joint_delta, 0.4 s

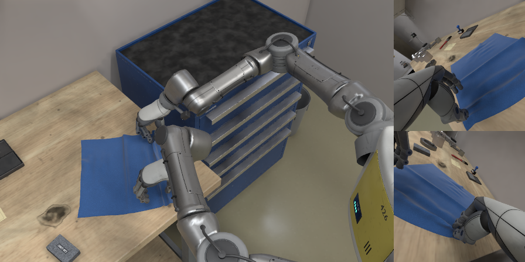R joints 48 73 -54 105 60 -52 37, 692 -386 921, 0 0 -100, 98 21 0, 2, tips 17 41 134, 25 58 137, 6 61 135, -11 62 133. L joints 87 8 -67 66 -135 93 -94, 653 -163 946, 0 2 -100, -97 -25 0, 48, tips 13 -18 134, 25 -82 136, 7 -82 136, -11 -82 131. Torso joints 699. Camera 518 481 1964, 2 -65 -76, -100 -4 1

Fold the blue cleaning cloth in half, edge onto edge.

R501500500500501499500544t496478500i499524499m500520501r500520498 L497497497497498497502498t500499500i500501500m500500500r500500500
